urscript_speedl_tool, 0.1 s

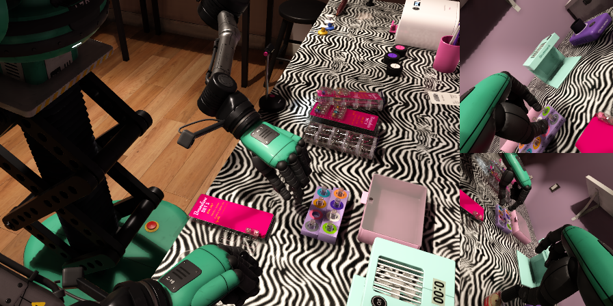R 10 499 292, 56 82 11, 54 -47 70, 40, tips 15 9 125, 15 84 126, 6 43 74, -10 40 66, -22 40 60. L 106 538 505, 43 87 -24, -56 46 69, 6, tips 15 -32 125, 15 -62 126, 6 -44 74, -10 -40 66, -22 -39 59. Camera 614, 0 66 75, 100 0 0

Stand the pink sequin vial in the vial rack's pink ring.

speedl(in_tool([0.000, 0.000, 0.000, 0.00, 0.00, 0.00]), a=5) # right
rq_move(151) # right
set_thumb([0.000, 0.000, 0.000]) # right
set_index([0.000, 0.000, 0.000]) # right
set_middle([0.000, 0.000, 0.000]) # right
set_ring([0.000, 0.000, 0.000]) # right
set_little([0.000, 0.000, 0.000]) # right
speedl(in_tool([0.068, 0.025, -0.019, 0.16, -0.29, 0.60]), a=5) # left
rq_move(238) # left
set_thumb([0.000, 0.000, 0.000]) # left
set_index([0.000, 0.000, 0.000]) # left
set_middle([0.000, 0.000, 0.000]) # left
set_ring([0.000, 0.000, 0.000]) # left
set_little([0.000, 0.000, 0.000]) # left
